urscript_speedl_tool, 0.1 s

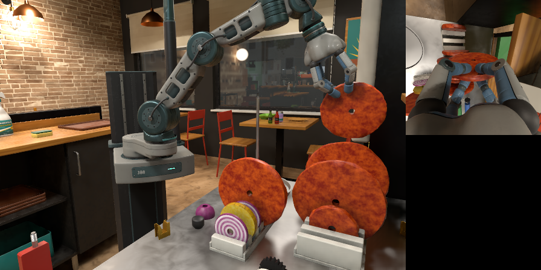R 384 25 758, 44 89 -10, 23 -22 -95, 20, tips 0 -18 156, 19 0 156, 0 21 156, -21 0 156. Base. Camera 382, 0 19 98, 100 3 0

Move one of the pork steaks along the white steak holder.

speedl(in_tool([0.034, -0.155, 0.227, 0.16, -0.03, 0.27]), a=5)
rq_move(247)
set_thumb([0.000, 0.000, 0.000])
set_index([0.000, 0.000, 0.000])
set_middle([0.000, 0.000, 0.000])
set_ring([0.000, 0.000, 0.000])
set_base([0.000, 0.000, 0.00])
